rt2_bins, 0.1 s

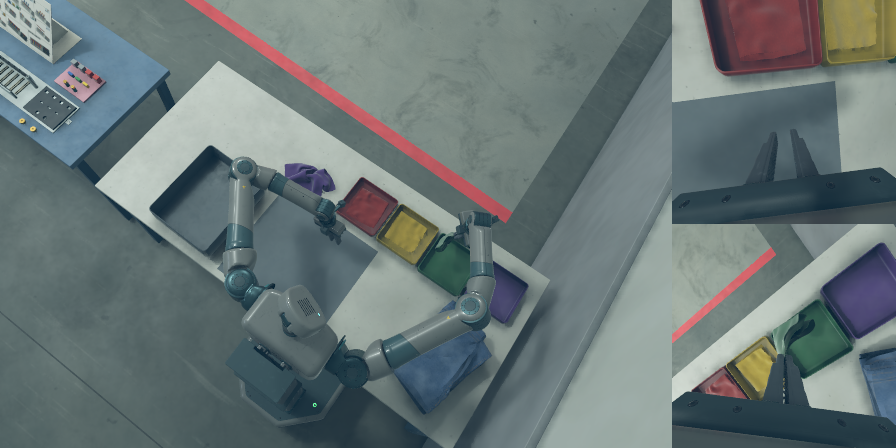R 759 -286 1043, 10 10 -99, -70 -70 -14, 3. L 501 124 877, 0 -26 -97, 0 -97 26, 24. Base. Camera -118 -192 2976, 30 16 -94, 58 -81 5

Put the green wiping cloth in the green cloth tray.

0 125 126 123 128 127 131 249 128 128 128 128 128 128 207 128 128 128
